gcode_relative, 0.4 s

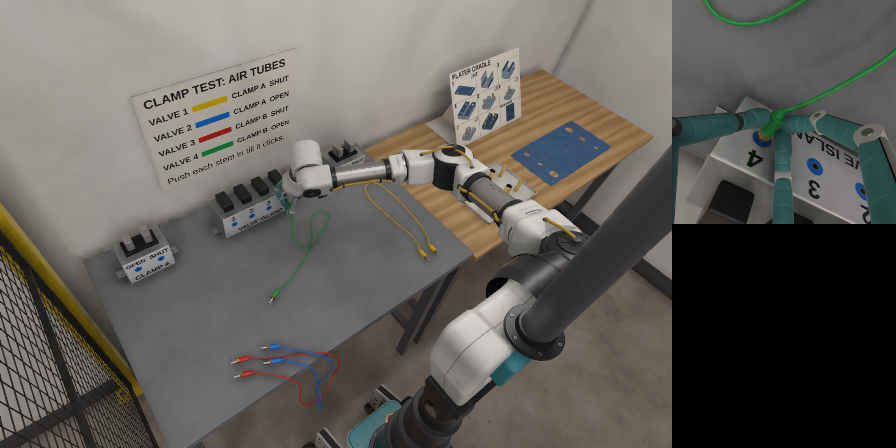R 719 -29 916, 32 0 -95, -2 100 0, 5, tips 0 -20 198, 3 1 199, -4 1 200. Base. Camera -48 444 1955, 47 -42 -78, -59 -81 8

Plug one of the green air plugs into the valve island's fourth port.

G91 G1 X0.0 Y0.0 Z0.0 A0.0 B0.0 C0.0 S17.2
M100 (thumb) 0.0 -23.1 4.4
M100 (index) 25.2 14.9 11.0
M100 (middle) -26.9 16.1 11.4
